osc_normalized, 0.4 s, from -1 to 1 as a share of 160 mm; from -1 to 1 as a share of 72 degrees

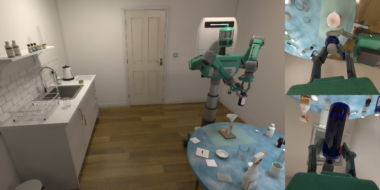R 511 -2 416, 88 20 -42, -22 97 0, 46. L 504 -1 469, 0 0 -100, -90 -44 0, 27. Base. Camera 1752 -969 1010, -91 6 -40, 7 100 -1

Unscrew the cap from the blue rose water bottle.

[0.000, 0.000, 0.000, 0.000, 0.000, 0.000, 0.37, -0.002, 0.001, 0.005, 0.000, 0.000, 0.000, 1.00, 0.000, 0.000, 0.000]
